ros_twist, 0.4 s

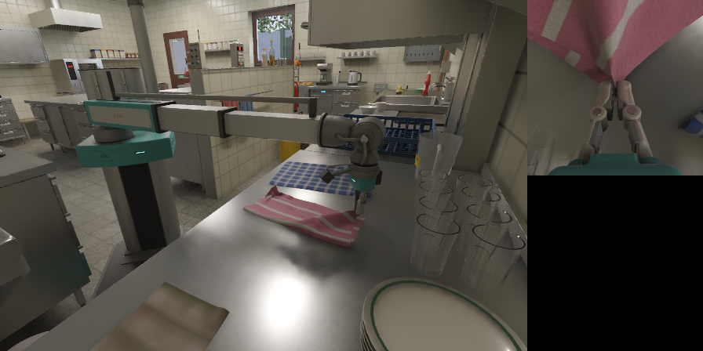R 729 704 31, -1 0 -100, -100 9 1, 2. Camera 1215 336 376, -89 23 -40, 26 97 -3

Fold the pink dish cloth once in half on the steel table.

twist: {linear: {x: 0.000, y: 0.000, z: -0.030}, angular: {x: 0.00, y: 0.00, z: 0.00}}
gripper: {position: 0.000}
